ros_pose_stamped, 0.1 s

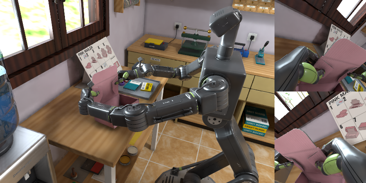R 581 -75 989, 33 88 -34, 94 -35 0, 2, tips 15 39 123, 21 56 125, 5 56 124, -12 56 122, -27 55 109. L 632 68 992, -26 -91 -34, -96 27 -1, 2, tips 15 -40 122, 21 -57 125, 4 -57 124, -12 -57 121, -28 -58 109. Base. Camera 141 1022 1644, 22 -83 -52, -96 -29 5
right_pose: {position: {x: 0.5812, y: -0.0748, z: 0.9895}, orientation: {x: -0.671, y: -0.469, z: -0.473, w: 0.327}}
right_gripper: {position: 0.0020}
right_thumb: {thumb_x: 0.0155, thumb_y: 0.0392, thumb_z: 0.1232}
right_index: {index_x: 0.0208, index_y: 0.0562, index_z: 0.1248}
right_middle: {middle_x: 0.0050, middle_y: 0.0562, middle_z: 0.1238}
right_ring: {ring_x: -0.0122, ring_y: 0.0558, ring_z: 0.1216}
right_little: {little_x: -0.0270, little_y: 0.0553, little_z: 0.1088}
left_pose: {position: {x: 0.6323, y: 0.0681, z: 0.9917}, orientation: {x: 0.491, y: -0.654, z: 0.349, w: 0.457}}
left_gripper: {position: 0.0018}
left_thumb: {thumb_x: 0.0152, thumb_y: -0.0401, thumb_z: 0.1225}
left_index: {index_x: 0.0206, index_y: -0.0566, index_z: 0.1248}
left_middle: {middle_x: 0.0044, middle_y: -0.0571, middle_z: 0.1242}
left_ring: {ring_x: -0.0121, ring_y: -0.0573, ring_z: 0.1213}
left_little: {little_x: -0.0278, little_y: -0.0575, little_z: 0.1091}
base: {forward: 0.0000, left: 0.0000, turn_left: 0.000}

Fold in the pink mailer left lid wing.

right_pose: {position: {x: 0.5817, y: -0.0732, z: 0.9872}, orientation: {x: -0.669, y: -0.471, z: -0.471, w: 0.329}}
right_gripper: {position: 0.0000}
right_thumb: {thumb_x: 0.0166, thumb_y: 0.0660, thumb_z: 0.1108}
right_index: {index_x: 0.0201, index_y: 0.0408, index_z: 0.1186}
right_middle: {middle_x: 0.0045, middle_y: 0.0479, middle_z: 0.1201}
right_ring: {ring_x: -0.0117, ring_y: 0.0518, ring_z: 0.1195}
right_little: {little_x: -0.0267, little_y: 0.0539, little_z: 0.1083}
left_pose: {position: {x: 0.6313, y: 0.0685, z: 0.9909}, orientation: {x: 0.494, y: -0.653, z: 0.351, w: 0.455}}
left_gripper: {position: 0.0000}
left_thumb: {thumb_x: 0.0182, thumb_y: -0.0660, thumb_z: 0.1105}
left_index: {index_x: 0.0196, index_y: -0.0396, index_z: 0.1178}
left_middle: {middle_x: 0.0049, middle_y: -0.0503, middle_z: 0.1212}
left_ring: {ring_x: -0.0116, ring_y: -0.0539, ring_z: 0.1200}
left_little: {little_x: -0.0271, little_y: -0.0555, little_z: 0.1085}
